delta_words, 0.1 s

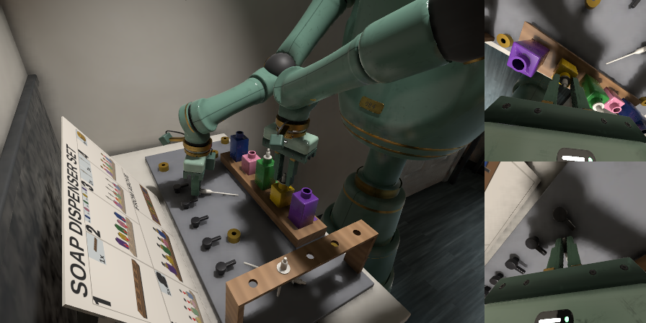R -104 465 576, -8 100 0, 3 0 100, 9. L 115 375 520, 0 100 0, -75 0 66, 22. Base. Camera 493, 2 54 84, 100 -4 0

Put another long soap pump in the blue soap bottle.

R up 6 away 1 close 9 L up 6 B500500500
